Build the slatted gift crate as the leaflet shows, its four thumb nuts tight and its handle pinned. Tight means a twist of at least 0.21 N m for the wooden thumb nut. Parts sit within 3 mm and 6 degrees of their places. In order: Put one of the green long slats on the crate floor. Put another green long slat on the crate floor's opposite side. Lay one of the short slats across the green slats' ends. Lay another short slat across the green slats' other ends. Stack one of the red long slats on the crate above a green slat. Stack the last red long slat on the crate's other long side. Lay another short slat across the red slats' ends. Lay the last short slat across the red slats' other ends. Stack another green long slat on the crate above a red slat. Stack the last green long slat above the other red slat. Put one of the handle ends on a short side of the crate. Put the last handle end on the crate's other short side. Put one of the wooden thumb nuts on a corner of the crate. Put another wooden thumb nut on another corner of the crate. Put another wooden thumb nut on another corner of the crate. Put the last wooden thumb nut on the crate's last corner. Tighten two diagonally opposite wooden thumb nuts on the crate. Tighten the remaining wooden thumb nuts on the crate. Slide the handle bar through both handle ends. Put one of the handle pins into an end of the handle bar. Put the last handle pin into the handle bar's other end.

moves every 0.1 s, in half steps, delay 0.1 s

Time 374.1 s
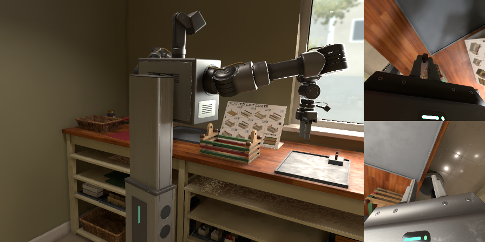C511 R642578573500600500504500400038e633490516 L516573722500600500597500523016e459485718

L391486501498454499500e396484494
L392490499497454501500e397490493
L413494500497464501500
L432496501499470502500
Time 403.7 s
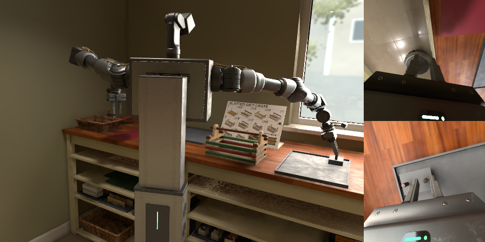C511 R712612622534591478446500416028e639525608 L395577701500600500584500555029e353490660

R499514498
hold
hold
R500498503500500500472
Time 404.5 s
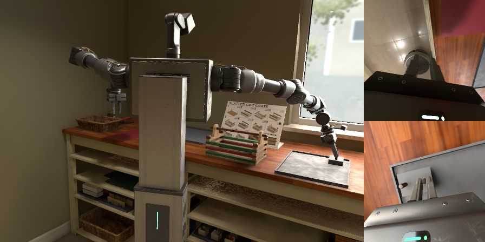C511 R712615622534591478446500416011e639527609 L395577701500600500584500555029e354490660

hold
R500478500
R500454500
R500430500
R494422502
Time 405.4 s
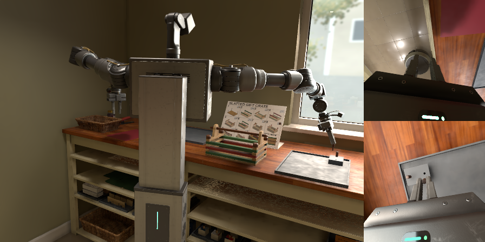C511 R704596625535591479447501415011e643513598 L395577701500600500584500555029e354490660

R388468536498498501500e503474473
R386474537500498500500e499468496
R382478535500498503500e494452509
R383478532500498503500e490448527
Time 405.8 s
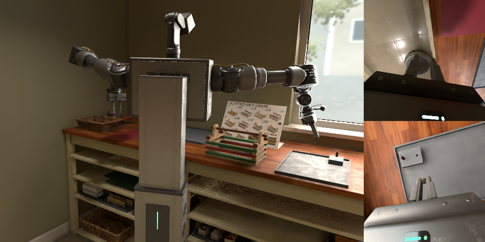C511 R683590632536591480448501414011e644507592 L395577701500600500584500555029e354490660

R385476531e486446535
R385476531498498501500e479442547
R385476531e476444552
R385476531e472452560
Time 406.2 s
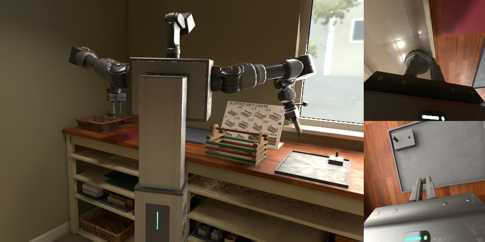C511 R661585638536591481450501413011e642497598 L395577701500600500584500555029e354490660

R387476534500500503500e466458566
R386478537497498502500e461458572
R386478537e452448577
R385478536498498501500e442448581
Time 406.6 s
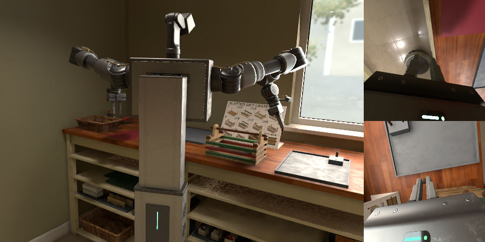C511 R640581645536591481451501413011e636488609 L395577701500600500584500555029e354490660

R385480531e442456576
R383486530500498503500e434460577
R383486530e423458578
R383482532498498501500e417460577
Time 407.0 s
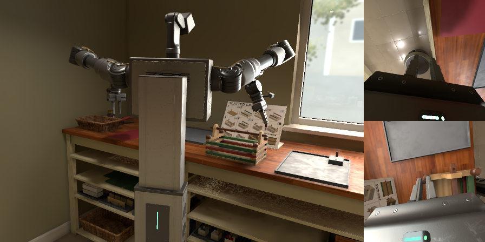C511 R618577651536591482453501412011e625479624 L395577701500600500584500555029e354490660

R381480534498498501500e418470571
R378480533e417478567
R383482532500498503500e416482561
R386482533e405474556
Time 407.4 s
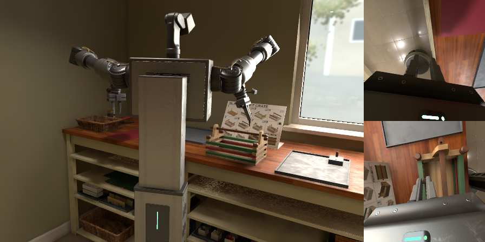C511 R598573657537591482454501411011e609472638 L395577701500600500584500555029e354490660

R384484534498498501500e392468553
R386486533500498500500e393476547
R387488534e402488541
R390488535500498500500e408496537
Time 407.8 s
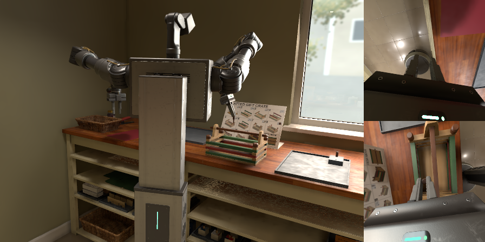C511 R573570664537591482455501410011e589467649 L395577701500600500584500555029e354490660

R387492534498496501500e404502534
R387498534e400508532
R397512532
R415524526
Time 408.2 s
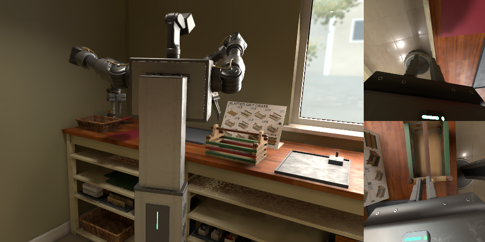C511 R552568671537591482457500410011e570467655 L395577701500600500584500555029e354490660

R450530516
R482526506
R502518499
R506510498501498502500
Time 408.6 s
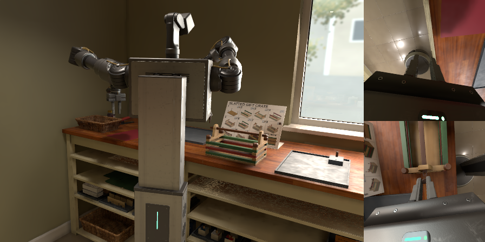C511 R542574674537591482457500410011e559473660 L395578701500600500584500555029e354490660

R503504498
R502502499
hold
hold
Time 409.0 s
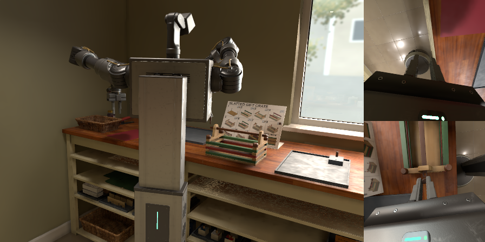C511 R543574673537591483458500409011e560473660 L395577701500600500584500555029e354490660

hold
hold
hold
hold
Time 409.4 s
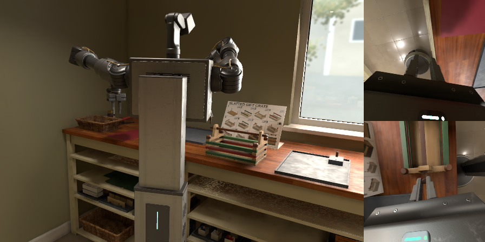C511 R543575673537591483458500409011e560473660 L395577701500600500584500555029e354490660

R499500498
hold
hold
hold
R508502497
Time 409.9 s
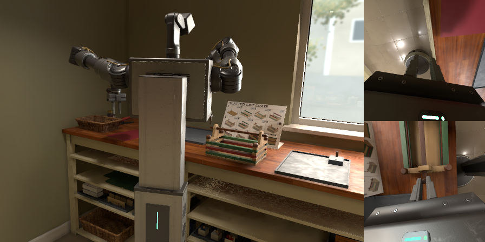C511 R543575673537591483458500409011e560473660 L395577701500600500584500555029e354490660

R514504492500502500500
R520504490
R520504490
R514508495
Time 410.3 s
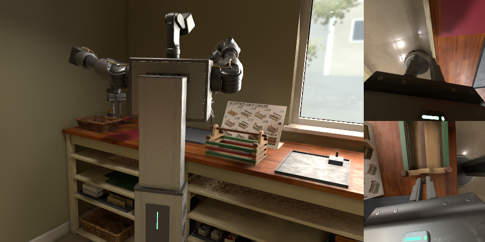C511 R546575672537591483457500410011e562474660 L395577701500600500584500555029e354490660

R506510498
hold
hold
hold
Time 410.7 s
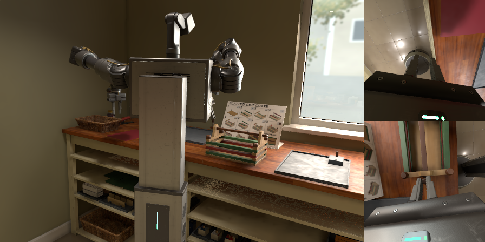C511 R547577672537591482457500410011e564475660 L395577701500600500584500555029e354490660

hold
hold
R500510497
R499518496
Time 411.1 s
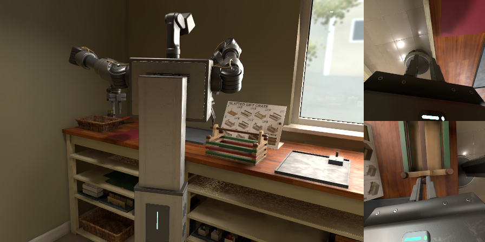C511 R547577672537591483457500410011e564475660 L395577701500600500584500555029e354490660

R499518496
R499508498
hold
hold
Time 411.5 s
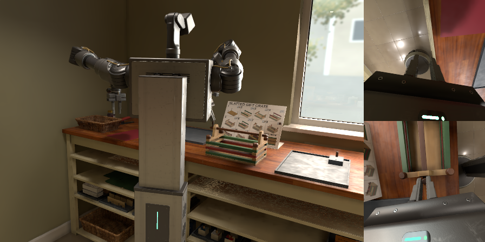C511 R547579671537591483457500410011e564477661 L395577701500600500584500555029e354490660

R500504500
R501510502
R501516502
R500518503
R498516501
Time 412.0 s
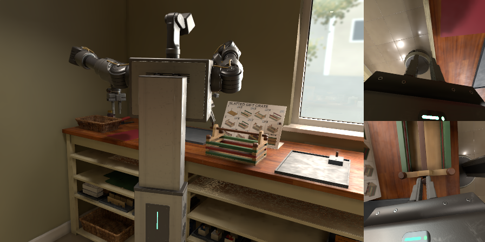C511 R547581672537591482457500410011e564478662 L395577701500600500584500555029e354490660

R500510500500500500514
R499504498500500500513
Re494494499
hold
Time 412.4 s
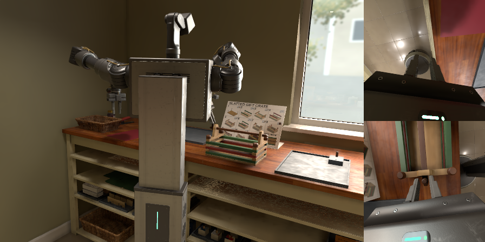C511 R547583672537591482457500410024e563480663 L395577701500600500584500555029e354490660

hold
R502500499
hold
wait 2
R500480500
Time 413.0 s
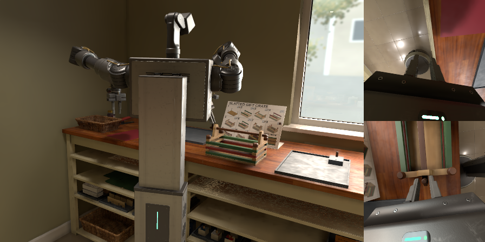C511 R547583672537591482457500410024e563479662 L395577701500600500584500555029e353490660

R502462499500500500504
R521454495500498500500
R547462486500496500500
R579478480500492500500
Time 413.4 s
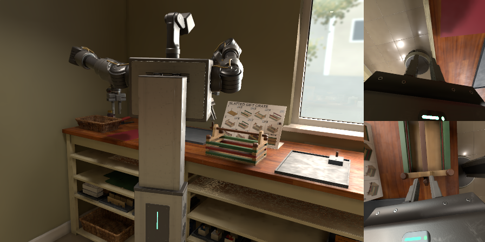C511 R549577671537591483458500409028e564475660 L395577701500600500584500555029e354490660

R604496477500490500500
R617508475500490500500e590492467
R621512472500490500500e592494463
R619510474500490500500e591498459
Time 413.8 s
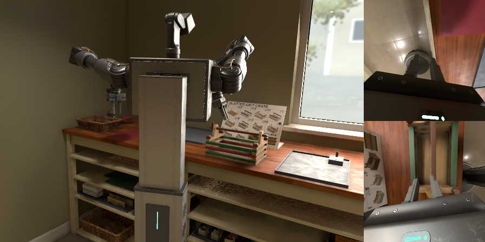C511 R569576667538591485463500407028e580472655 L395577701500600500584500555029e353490660

R619510476500490500500e591502455
R617516475500490500500
R615522472502490499500
R617522470500490497500
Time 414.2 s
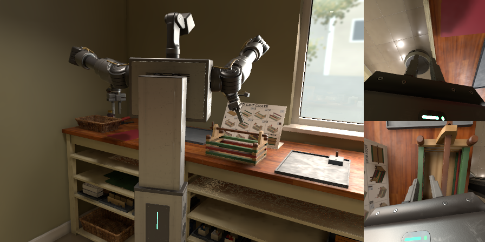C511 R591579662538592488470500405028e598472646 L395577701500600500584500555029e353490660

R623518473499490498500e601534432
R621518477500490500500
R620522475500490500500
R616520476502488499500e582544419
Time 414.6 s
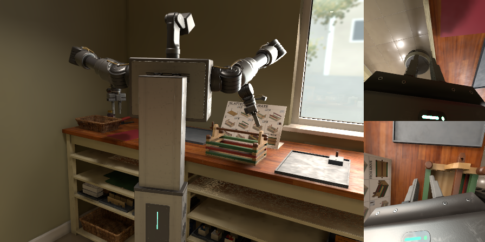C511 R614583657539592490476500403028e617478634 L395577701500600500584500555029e353490660

R616516476502488499500e577544412
R613514476502490499500e566540413
R614514477500490497500e559544414
R614516477499490498500e553548415
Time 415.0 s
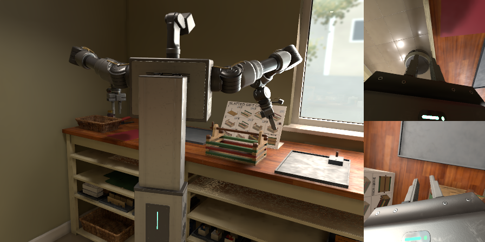C511 R637586652539592493483500401028e631485617 L395577701500600500584500555029e353490660

R615518479500490500500e547556417
R615522479502490499500e540562419
R617524475502490499500e534564421
R618522472502488499500e526556430
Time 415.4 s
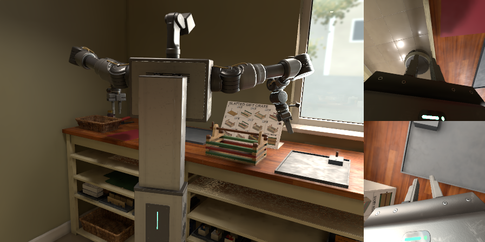C511 R659590647540592496490500400028e641496601 L395577701500600500584500555029e353490660

R620520475502488499500e518550440
R621518477502490499500e513546456
R621518477502490499500e508540467
R618518479502490499500e504528485
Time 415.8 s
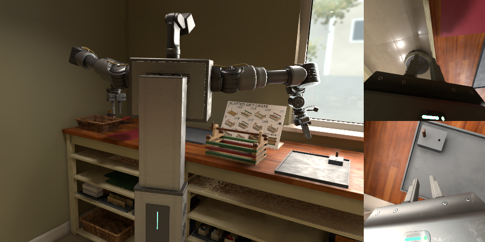C511 R682594642540592499497500400028e645506589 L395577701500600500584500555029e353490660

R618520479500490497500e501526502
R615522482502488499500e500526520
R615526482502490499500e494532536 Le501502502
R606526486502490499500
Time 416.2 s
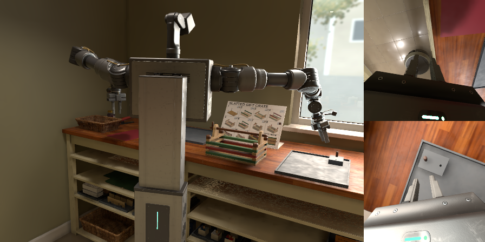C511 R705599637540592501504499400028e645512589 L395577701500600500584500555029e353490660

R589526490502492499500
R554526496502494499500
R521524502
R501516504
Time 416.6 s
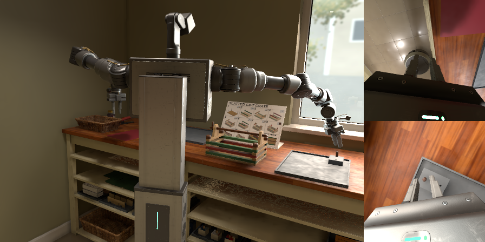C511 R719604634540592503508499400028e642519601 L395577701500600500584500555029e353490660

hold
hold
R500500503
hold
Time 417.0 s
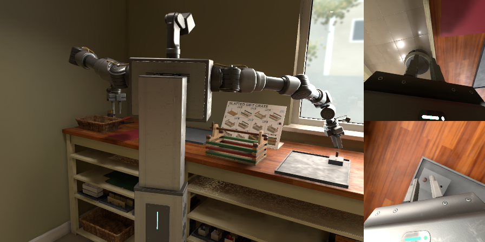C511 R720605634540592503509500400028e642521601 L395577701500600500584500555029e353490660

hold
R501512502
R501524502
R501532502
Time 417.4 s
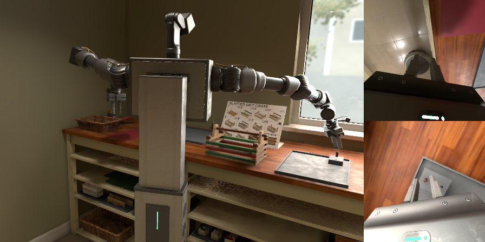C511 R720607635540592504509500400028e642522602 L395577701500600500584500555029e353490660

R501534502
R503532500
R501528502
R500516500
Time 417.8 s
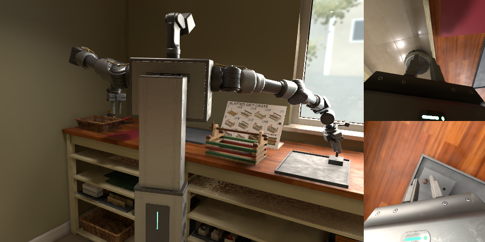C511 R720613635540592504509500400028e640527606 L395577701500600500584500555029e353490660

hold
hold
R500500500500500500472
R500500500
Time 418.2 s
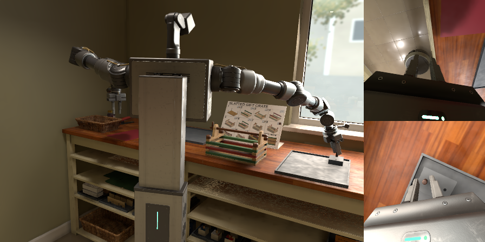C511 R720615635540592504509500400028e639530607 L395577701500600500584500555029e353490660

hold
hold
hold
hold
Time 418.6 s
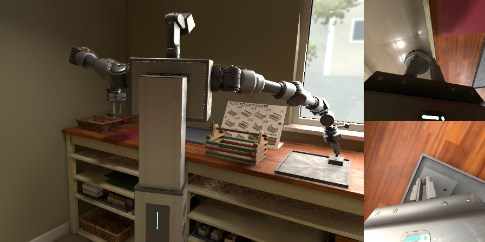C511 R720615635540592503509500400011e639530607 L395577701500600500584500555029e353490660

R500484500
R501464502
R503440500
R500428500
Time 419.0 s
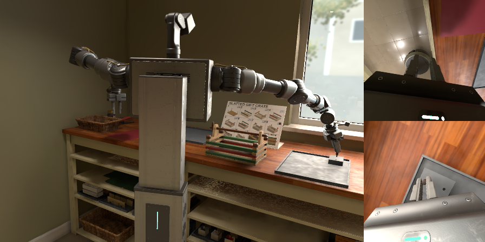C511 R720611635540592503509500400011e640527606 L395577701500600500584500555029e353490660

R499434496
R498454497500500500500
R499478498
hold
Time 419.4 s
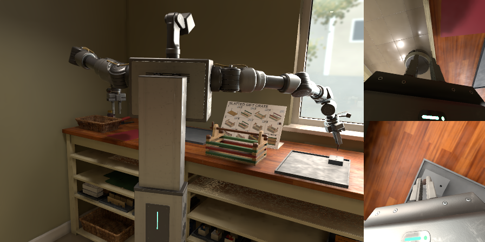C511 R720600635540591504509500400011e642518601 L395577701500600500584500555029e353490660

hold
hold
hold
hold
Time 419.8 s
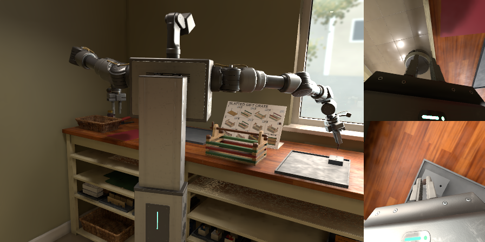C511 R720599635540591504509500400011e642518601 L395577701500600500584500555029e353490660

B500500499
B500500490
B500500474
R502500496 L503498500 B500500455
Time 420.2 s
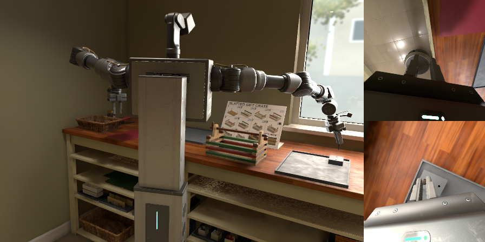C511 R720599633540591503508500400011e642518600 L396577702500600500584500554029e354490661

R505502494 L506498501 B500500442
L507496499 B500500435
R503502494 L504498499 B500500435
B500500441
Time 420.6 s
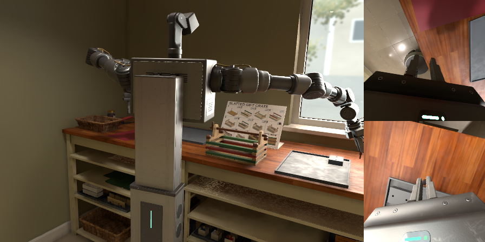C511 R728599590540592496490500400011e645518575 L421577715500600500592500538029e370490680

R496496502 B500500454
B500500472
R498496506 L494502501
R498498509 L494502501
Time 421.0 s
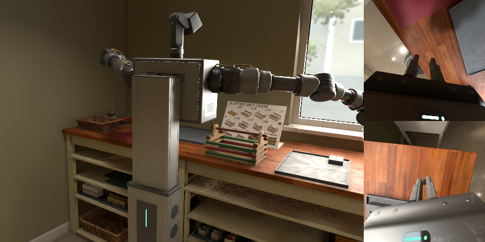C511 R729599562539592492479500402011e644517552 L438577721500600500596500528029e386490695

hold
hold
hold
hold
